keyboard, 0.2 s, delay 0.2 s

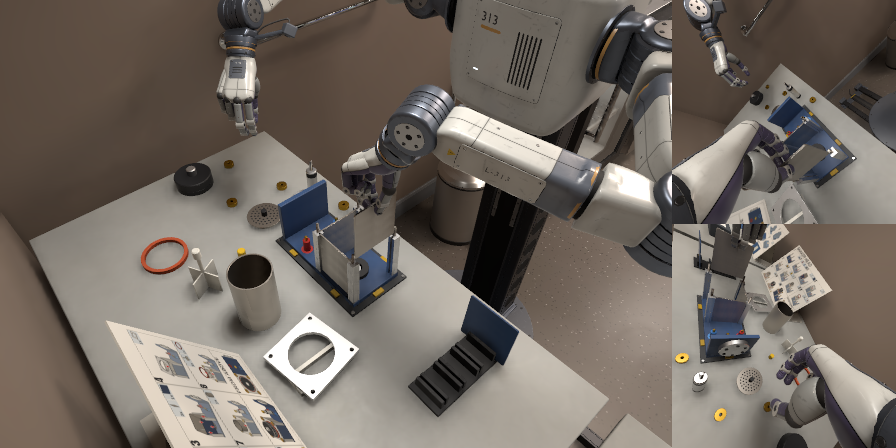R -202 581 879, 0 100 0, -10 0 -100, 28, tips 15 25 124, 23 69 125, 6 68 125, -10 41 66, -21 39 59. L 48 559 590, -2 99 -17, 57 -13 -81, 0, tips 16 -41 124, 21 -55 123, 5 -53 121, -10 -40 66, -21 -39 59. Base. Camera 1678, -2 71 70, 100 3 0

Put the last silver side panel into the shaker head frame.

-
